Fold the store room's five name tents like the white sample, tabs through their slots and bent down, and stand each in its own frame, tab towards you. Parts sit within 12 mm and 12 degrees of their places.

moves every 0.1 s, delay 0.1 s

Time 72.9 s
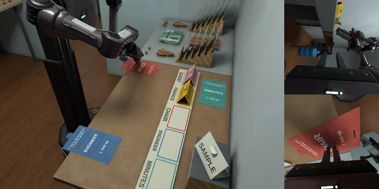C542 R498696543527591533422500563010e469611448 L475700559519500402500400500030e454621628

L509499499500500499500
hold
L501500499
hold
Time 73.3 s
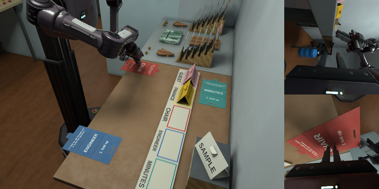C542 R498696543527591533422500563010e469611448 L478700558519500402499400500030e454621628

L499499500
R500499498500500500521 L499499500500500500470
R502497493503499502500
R505494487505499505500
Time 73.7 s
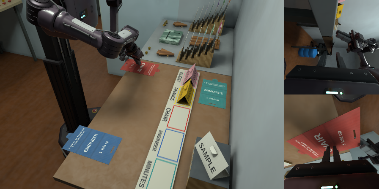C542 R498695543526590534422499563010e469611448 L478700559519500402500400500030e454622628

R507493483507499508500
R507494481509499509500
R508494481510500510500e494496478
R508494482510499510500
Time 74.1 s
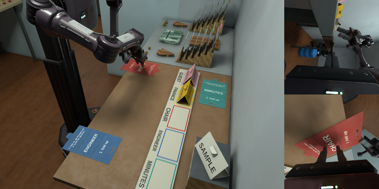C542 R501693535515588544423482561031e467611438 L478700558519500402500400500001e454622628

R509495482510499510500
R508496480510499510500 L499498500
R508492478510499510500 L498494497
R507487476510499510500 L497490493499500499500
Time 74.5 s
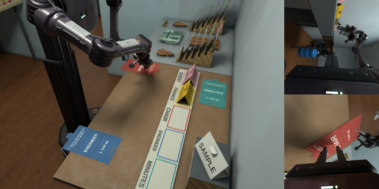C542 R505691527501582558426461555031e464610430 L478700558519500402500400500000e454621628

R504482470509499509500 L495486487498500496500
R502478463509499510500 L493485481498500494500
R500479457510500510500 L491488474498500493500
R498482453510499510500 L490493469497500492500
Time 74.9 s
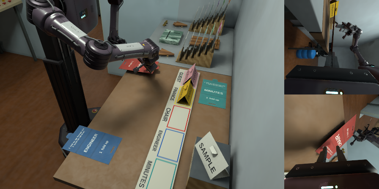C542 R508683513488572569433443548031e460607422 L475694552519496402493400502000e457618629

R496482451510499510500e493487483 L490496465497500491500
R495482452510499510500 L489498464497500490500
R493484453510499510500 L489499463496500489500
R491485457509499510500 L489498464496499490500
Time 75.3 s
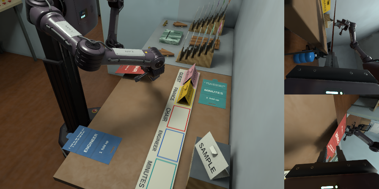C542 R506675491478558579442427537031e455603413 L471693536518489402479402507000e458623626

R492488465509498510500 L491498470497499492500
R494493475510498511500 L493499477498500494500
R497500488510499511500 L496499487499500496500
R500506499509499510500
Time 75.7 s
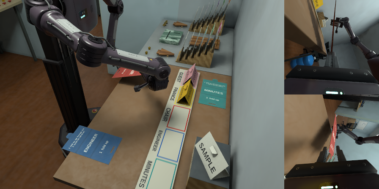C542 R504671477469541586455414524031e458599414 L468692524518482403468406512000e457630620

R500508506509499509500
R498508510509499509500 L499500501
R492508516506499506500
R489507521
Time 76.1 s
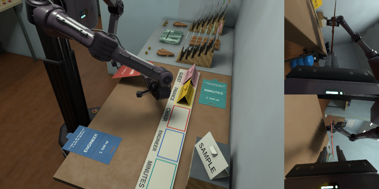C542 R503675481462524590467406511031e465604429 L468692524518482403468406512000e458631619

R490504518
R492502512
R496501506
hold
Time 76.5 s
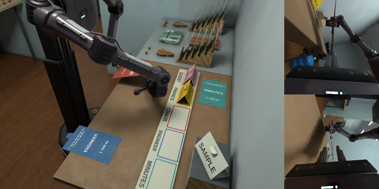C542 R501677487463523590467406511031e464606428 L468692524518482403467406512000e458631619

hold
hold
R498498500500500500470
hold
hold
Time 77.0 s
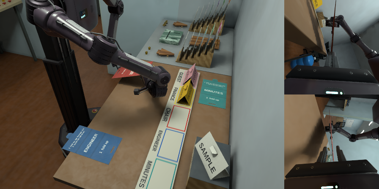C542 R501677487462523590468406511031e464606428 L468692524518482403468406512000e458631619

hold
hold
hold
hold
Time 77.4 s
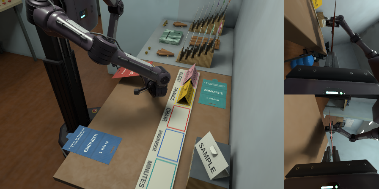C542 R501677487462523590468406511002e464606428 L468692524518482403468406512000e458631619

hold
R500499498499500497500 L500498498501500503500
R502499494497501492500 L503495494503500507500
R504499490496501487500 L505491491504500511500
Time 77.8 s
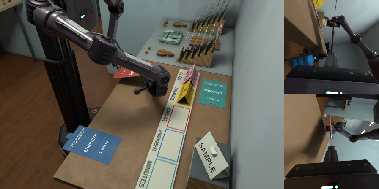C542 R501677487463526589464407512001e464606427 L468692524518484403471405510000e458630620

R505498489495500484500 L506489488505500515500
R505498488494500482500 L507488487506500516500
R506498488494500482500 L508487487506500516500
R506499488494500482500 L509487487505500517500
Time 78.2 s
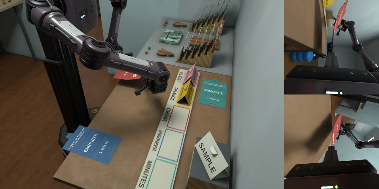C542 R504676482472541587443420520001e458604417 L471687519520497402493400502000e463623624

R506500489494500482500 L510488486505499517500e512484506
R505500489494500482500 L511488486506499516500
R505500489494500482500 L512488486506500516500
R505501489495500482500 L512489486505500516500
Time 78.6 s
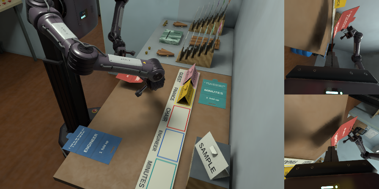C542 R508676476487557581422444527001e448602406 L477682512519512403522403492000e469613628

R505501489495500482500 L513490485505499516500
R505502489494500482500e483494486 L514490485505500516500
R505503489494500482500 L514490485505500516500
R504503489495500482500 L515491485505500516500
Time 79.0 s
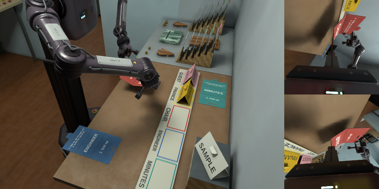C542 R511677471502565576411467531001e442601400 L482678507515523404543411485000e471609629

R504503489495500482500 L516492484505500516500
R505504489494500483500 L516493484505500517500
R505505489494500483500 L516493484505499517500
R505505489495500482500 L517494484505499516500
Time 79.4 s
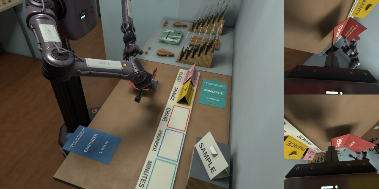C542 R513679466521569570406495533001e433601395 L490675500507535407564426478000e475607627

R504506489495500482500 L518496484505500516500
R504507489495500482500 L519497484505500516500
R505507489494499482500 L519497484505500516500
R505507489494499482500 L519497484505500516500
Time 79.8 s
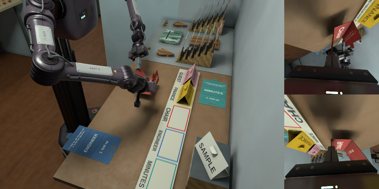C542 R516682461539566564408524532001e425602392 L498673493498544410580447472000e481609622

R505508489495500482500 L520499484505499517500e521505477
R505509489495500482500 L520500484505499517500
R505509489495500482500 L520501484505500516500
R505509489494500482500 L520502484505500516500
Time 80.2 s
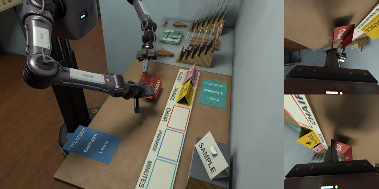C542 R519686456557559558419551528001e419604392 L507673485486549414591471469000e490611613

R505509488494500482500 L521502484505500516500
R504508491495499485500 L518502487505500515500
R501505497497499488500e501507503 L513502492505500514500
R499502501499500493500 L509502497505500512500
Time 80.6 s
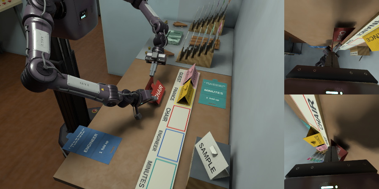C542 R521691451571547553435573522001e416610393 L517675478472551419594500467000e499614598

R498501501500500499500 L506502499504500510500
R499501501501499503500 L505503499503500509500
R500502500502499506500 L505505499503500508500
R501503501503500507500 L505507500503500507500
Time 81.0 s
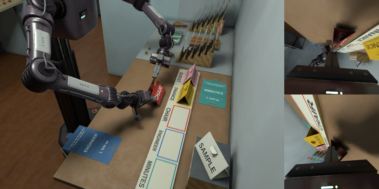C542 R521692451570548553434571523001e416610393 L519676477465551421594514468000e501614592

R501504501503500507500 L505508500503500507500
R500504500502499507500 L505508499503500508500
R500504499502499507500 L505507498503500509500
R501504500503500508500 L506507498504500511500
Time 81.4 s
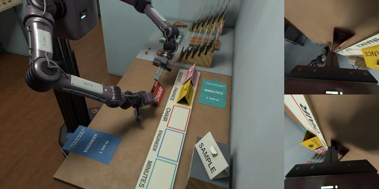C542 R521694451563554556425561526001e420609394 L522680476459549423591528469000e504615583

R501502500503500509500 L508507498505500514500
R501503500503499509500 L509509497506501517500
R501503500503500508500 L509511497507501518500
R500503500502500507500 L506508498506500513500
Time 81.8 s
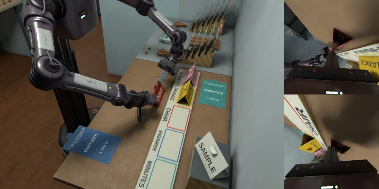C542 R522694451557558558419551528001e422608394 L526682475448544426582549471000e506613570

R500502500502500505500 L502505499503500503500
L499505501
L498505501
hold
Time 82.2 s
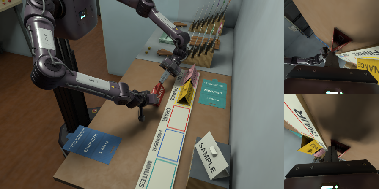C542 R523694451554560559416547529001e424608394 L528682475445542427579555473000e507611560

hold
L498505501501501499530
hold
hold
L498505501501500499500
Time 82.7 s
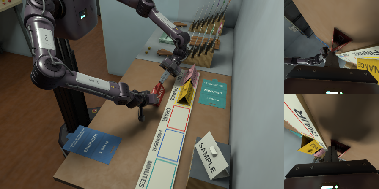C542 R523694451554560559416547529001e424608394 L528682475445542428579555473000e507611560

hold
L498499500
hold
hold
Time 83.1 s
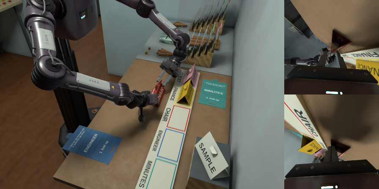C542 R523694451554560560416546529001e424608394 L528684475446543428579555473030e507611560

hold
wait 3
L498499503
hold
hold
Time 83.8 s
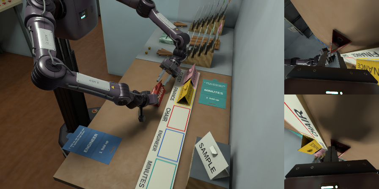C542 R523694451554560560416547529001e424608394 L528683475446543428579555473030e507611561

L498499501
hold
L498498499499500499500
R498501501499500498500 L499494491497500494500
R497500501498500496500 L500490483495500489500
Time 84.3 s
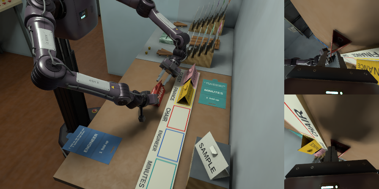C542 R523694451554560559416547529001e424608394 L527683475446543428580554473030e507612561

R497500501498500497500 L496491477495500486500
L491494476495500485500
L489500485495499486500
L491505495495499487500
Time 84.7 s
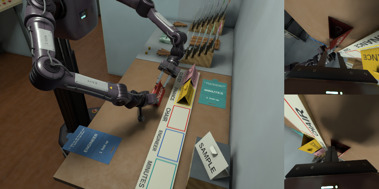C542 R522694451556559558418551528001e422608394 L525680464456548424589533469030e505615569

L492508501
L494509503499500498500
L496509502
L499509501
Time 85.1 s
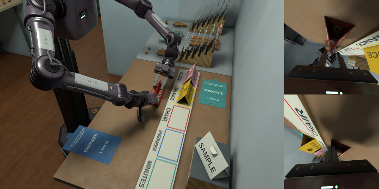C542 R522694451556559558418551528001e422608394 L523684464460549422592524468031e504618572

L502507500
L503505500
L502502500
L501501500
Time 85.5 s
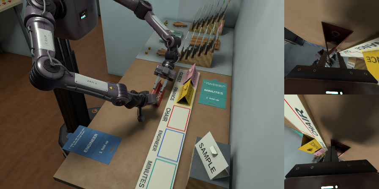C542 R522694451556559558418551528001e422608394 L523687464460549422592524468031e504618570

R499498501 L501499500
R499497501 L501498501
R499495501 L500496500
R499494501 L500494500
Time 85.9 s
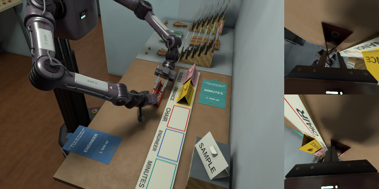C542 R522693451556559558418551528001e422608394 L524687463460549422592524468031e504618569

R499493500 L500494500
R499493500 L500494499
R499494499 L500494498
R499494498 L500495497
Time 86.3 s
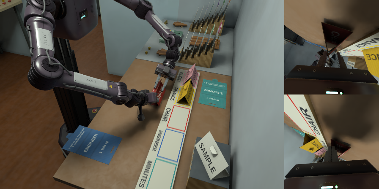C542 R522691450556559558418550528001e422607393 L524684463460549422592524468031e504618570

R499494497 L501495497
R500494498 L501495497
R500494497 L501495496
R500494496 L501495496
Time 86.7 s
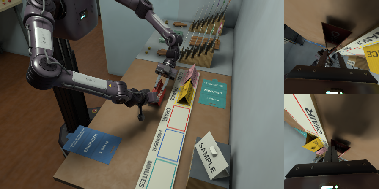C542 R523689449557559558418550528001e421606392 L524682461460549422592524468031e505617569

R500494496 L501495495
R500495495 L501495495
R500495495 L501495494
R500495495 L501496494
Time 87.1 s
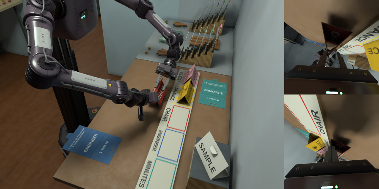C542 R523687446556559558418551528001e420605392 L525680459460549422592524468031e505616567

R500495495 L501496494
R500495495 L501496495
R500495497 L500496496
R499496498 L500497498
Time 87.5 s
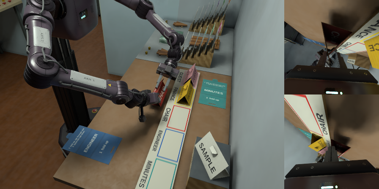C542 R524686443556559558418550528001e420603391 L525679456460549422592524468031e505615564

L500498499
hold
hold
hold
hold
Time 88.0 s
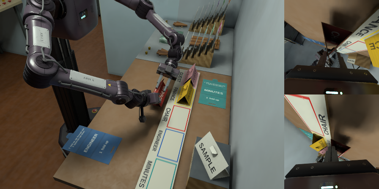C542 R524685442557559558418551528001e420603391 L526678455460549422592524468031e506615563

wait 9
L499498502
L499489504
L500478507500500498500
L507467515498500494500
R500499499 L511464522496500489500e504487533
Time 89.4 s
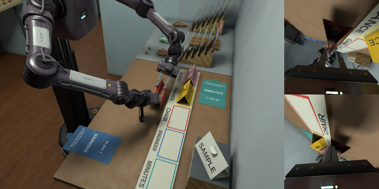C542 R524685442556559558418550528001e420603391 L526674456461550422592523468030e506614567

R501498491 L497477522494500485500e497495541
R502498480 L478493519494500483500
R504497467 L469500517494500483500
R506497460e507495501 L469499516493500482500
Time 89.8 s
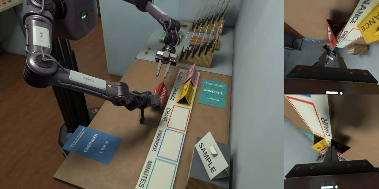C542 R525685438556559558418550528001e419603391 L525664465472551419595500468030e504612585

R510498460e512496503 L470500516493500482500
R514500465e517500506 L470501516494501482500
R521501472e526504510 L470501517494501482500
R527504479 L470500517493500483500
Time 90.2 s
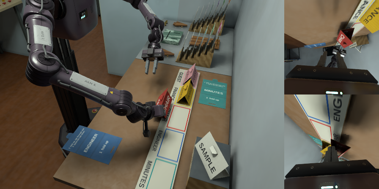C542 R529684421556559558418551528001e423601392 L511664472486549414590471469030e496614602

R533505484 L470500517493500483500
R534507488 L470500517493500482500
R528508491 L470500517493500482500
R520509494 L471500516494500482500
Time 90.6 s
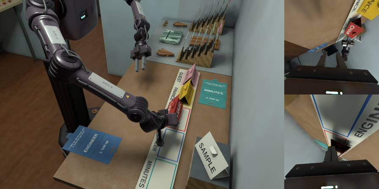C542 R545687412556558559418550528001e444606404 L497665480499541409577442473030e484614617

R510508497 L475500514495500485500
R503506499 L480500511496500488500
R500503499 L488500505
L496500501499500498500
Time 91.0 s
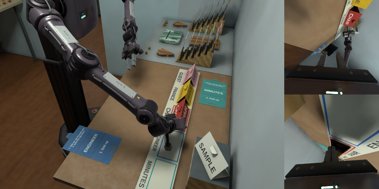C542 R549691410556559559418550528001e449609410 L488665485507534406564426478030e479613621

hold
R498499501
L499499500
hold
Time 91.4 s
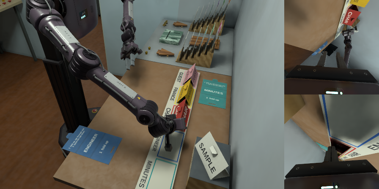C542 R549691410556559558418551528001e450610411 L487665485508534406563425478030e479613621

hold
hold
R498499502
R497499502 L500500499
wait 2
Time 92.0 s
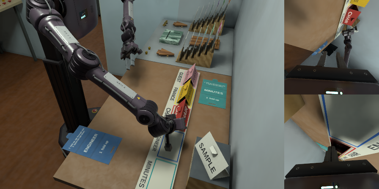C542 R549691410556559558418551528001e449610410 L487665485508533406563425478030e479614621

hold
R498499502500500500514 L499499501500500500526
R498499502500500500509
hold
L499500500
